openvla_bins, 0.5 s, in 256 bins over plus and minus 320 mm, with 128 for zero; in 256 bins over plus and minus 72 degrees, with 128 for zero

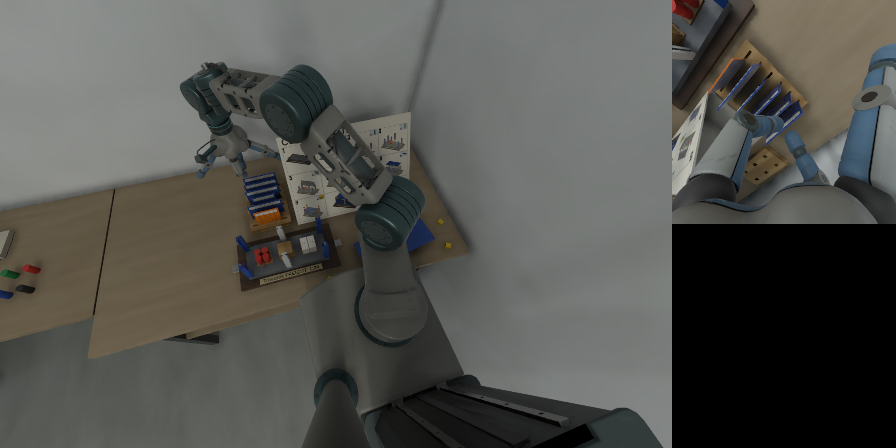R -295 -173 796, 2 49 87, -28 -84 47, 10, tips 0 -14 157, 124 0 138, 0 15 157, -123 0 138. Base. Head -17 62. Camera 786, 0 -47 -88

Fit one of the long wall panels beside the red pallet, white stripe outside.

138 119 136 129 127 128 15 128 128 128 128 128 128 128 128 128 128 128 128 128 128 128 128 128
